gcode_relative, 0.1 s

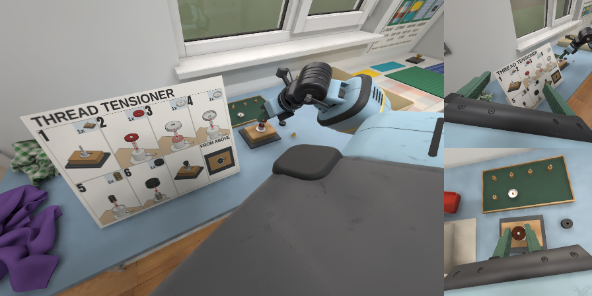R 425 -460 858, 55 -11 -83, -21 -98 0, 28. L 422 147 1109, 59 -76 -28, -79 -47 -38, 110. Base. Head -42 50. Camera 202 -52 1201, 48 -43 -76, -67 -74 0

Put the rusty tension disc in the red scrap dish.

T1 G91 G1 X0.0 Y0.0 Z-3.0 A0.0 B0.0 C0.0 S19.2
